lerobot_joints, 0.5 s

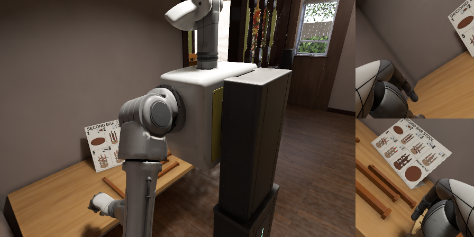R joints 2 74 -66 118 -36 -39 104, 408 -335 724, 20 3 -98, 97 16 20, 13, tips 15 30 134, 16 72 136, 7 47 80, -11 44 71. L joints -22 30 -34 104 -74 -45 103, 424 286 703, 56 15 -82, -79 -21 -58, 13, tips 15 -30 134, 17 -72 135, 7 -47 80, -11 -43 71. Torso joints 729. Base. Camera -324 523 1411, 64 -66 -39, -73 -69 -4
{"right_j1.pos": 2.4, "right_j2.pos": 73.7, "right_j3.pos": -65.8, "right_j4.pos": 117.6, "right_j5.pos": -36.4, "right_j6.pos": -38.5, "right_j7.pos": 104.3, "right_grip.pos": 13, "right_thumb_x.pos": 15.2, "right_thumb_y.pos": 29.8, "right_thumb_z.pos": 133.8, "right_index_x.pos": 16.5, "right_index_y.pos": 72.0, "right_index_z.pos": 135.7, "right_middle_x.pos": 7.1, "right_middle_y.pos": 47.0, "right_middle_z.pos": 79.7, "right_ring_x.pos": -11.0, "right_ring_y.pos": 43.7, "right_ring_z.pos": 71.2, "left_j1.pos": -22.1, "left_j2.pos": 30.5, "left_j3.pos": -34.4, "left_j4.pos": 103.9, "left_j5.pos": -73.5, "left_j6.pos": -44.7, "left_j7.pos": 103.0, "left_grip.pos": 13, "left_thumb_x.pos": 15.2, "left_thumb_y.pos": -29.7, "left_thumb_z.pos": 133.7, "left_index_x.pos": 16.7, "left_index_y.pos": -71.7, "left_index_z.pos": 135.0, "left_middle_x.pos": 7.0, "left_middle_y.pos": -46.8, "left_middle_z.pos": 79.9, "left_ring_x.pos": -11.0, "left_ring_y.pos": -43.5, "left_ring_z.pos": 71.0, "t1.pos": 729.2, "forward.pos": 0.0, "left.pos": 0.0, "turn_left.pos": 0.0}

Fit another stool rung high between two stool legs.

{"right_j1.pos": 2.3, "right_j2.pos": 73.8, "right_j3.pos": -65.7, "right_j4.pos": 117.5, "right_j5.pos": -36.6, "right_j6.pos": -38.3, "right_j7.pos": 104.5, "right_grip.pos": 13, "right_thumb_x.pos": 15.4, "right_thumb_y.pos": 29.1, "right_thumb_z.pos": 133.8, "right_index_x.pos": 16.4, "right_index_y.pos": 72.2, "right_index_z.pos": 135.2, "right_middle_x.pos": 7.0, "right_middle_y.pos": 47.2, "right_middle_z.pos": 79.1, "right_ring_x.pos": -11.0, "right_ring_y.pos": 43.8, "right_ring_z.pos": 70.4, "left_j1.pos": -22.1, "left_j2.pos": 30.4, "left_j3.pos": -34.4, "left_j4.pos": 103.9, "left_j5.pos": -73.6, "left_j6.pos": -44.8, "left_j7.pos": 102.8, "left_grip.pos": 13, "left_thumb_x.pos": 15.1, "left_thumb_y.pos": -29.2, "left_thumb_z.pos": 133.6, "left_index_x.pos": 16.6, "left_index_y.pos": -71.4, "left_index_z.pos": 135.0, "left_middle_x.pos": 6.7, "left_middle_y.pos": -47.0, "left_middle_z.pos": 79.8, "left_ring_x.pos": -11.0, "left_ring_y.pos": -43.5, "left_ring_z.pos": 70.4, "t1.pos": 729.2, "forward.pos": 0.6, "left.pos": 40.4, "turn_left.pos": -0.1}
